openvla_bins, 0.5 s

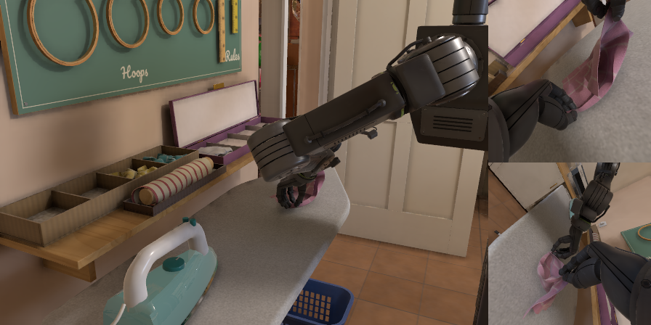R 226 2 1244, -37 83 42, -62 12 -77, 0, tips 11 37 104, 22 40 105, 2 40 106, -10 38 102, -23 40 92. L 144 117 1187, 9 93 37, 62 24 -75, 2, tips 14 -36 101, 18 -48 104, 3 -53 104, -11 -50 102, -23 -51 92. Base. Camera 1366, 0 -95 -30

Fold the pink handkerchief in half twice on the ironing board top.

128 128 128 128 128 128 0 128 128 128 128 128 128 128 128 128 128 128 128 128 128 128 129 130 129 128 128 128 23 127 140 132 128 129 130 128 132 129 128 135 128 128 136 128 128 128 128
